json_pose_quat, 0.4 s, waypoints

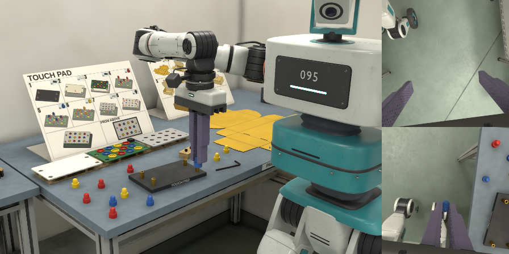R 358 -138 976, 0 -1 -100, 0 -100 1, 12. L 333 499 1133, 0 0 -100, 0 100 0, 128. Base. Camera 982 591 1354, -61 -74 -30, -77 64 0
{"right": {"position": [0.358, -0.138, 0.976], "rotation": [0.003, 1.000, -0.002, 0.001], "gripper": 0.012}, "left": {"position": [0.333, 0.499, 1.133], "rotation": [0.000, 0.000, -1.000, 0.000], "gripper": 0.128}, "base": [0.000, 0.000, 0.000]}

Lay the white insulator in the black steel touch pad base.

{"right": {"position": [0.357, -0.139, 0.975], "gripper": 0.000}, "left": {"position": [0.334, 0.498, 1.133]}, "base": [0.011, 0.000, -0.157]}
